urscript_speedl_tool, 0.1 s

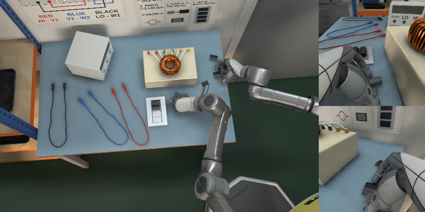R 251 1377 588, -56 82 -14, -24 0 97, 16, tips 16 28 122, 17 74 123, 7 47 80, -11 43 71. L 59 1378 478, -16 83 54, 96 0 30, 14, tips 16 -29 122, 18 -72 123, 7 -47 80, -11 -43 72. Base. Camera 1382, -2 95 30, 100 2 0

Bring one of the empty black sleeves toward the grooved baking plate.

speedl(in_tool([0.003, -0.001, -0.007, 0.00, 0.00, 0.00]), a=5) # right
rq_move(227) # right
set_thumb([-0.016, -0.068, 0.000]) # right
set_index([-0.009, 0.049, 0.001]) # right
set_middle([0.000, 0.000, 0.000]) # right
set_ring([0.000, 0.000, 0.000]) # right
speedl(in_tool([0.001, -0.002, -0.006, 0.00, 0.00, 0.00]), a=5) # left
rq_move(235) # left
set_thumb([0.003, -0.019, -0.001]) # left
set_index([0.011, 0.023, 0.001]) # left
set_middle([0.000, 0.000, 0.000]) # left
set_ring([0.000, 0.000, 0.000]) # left
set_base([0.000, 0.000, 0.00])
